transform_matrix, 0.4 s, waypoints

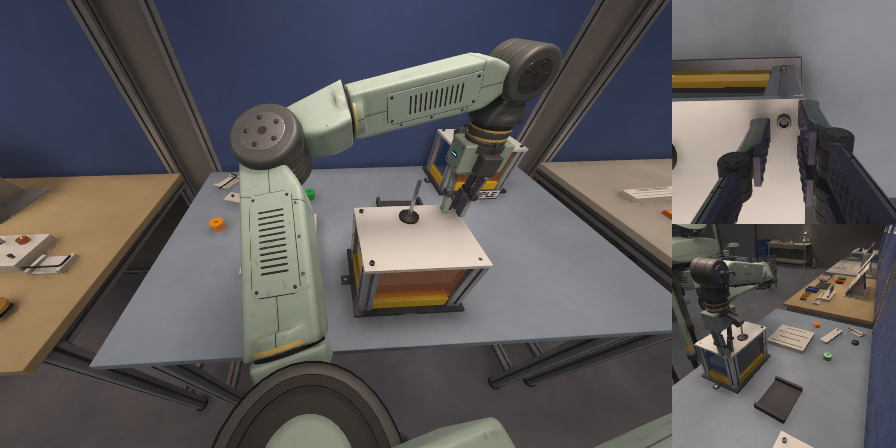R 531 -369 186, 0 0 -100, -24 -97 0, 19. Base. Camera 234 -22 500, 69 -19 -70, -27 -96 0
matrix: 0.971 -0.240 0.001 0.531 -0.240 -0.971 -0.001 -0.369 0.001 0.000 -1.000 0.186; gripper: 0.019
base: 0.000 0.000 0.000

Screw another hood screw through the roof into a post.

matrix: 0.983 -0.186 0.002 0.531 -0.186 -0.983 -0.001 -0.370 0.002 0.000 -1.000 0.186; gripper: 0.000
